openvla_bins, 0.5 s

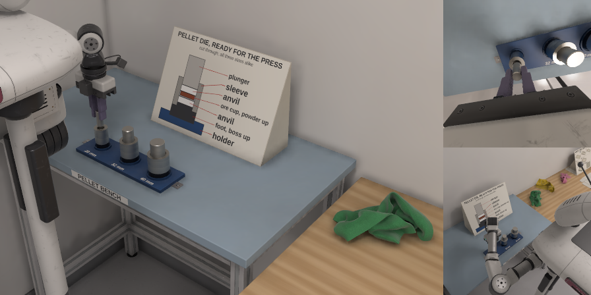R -342 -94 1767, -1 84 54, 79 34 -52, 18. Base. Camera 992, 0 -84 -54

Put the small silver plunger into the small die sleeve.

128 137 133 128 128 128 20 128 128 128
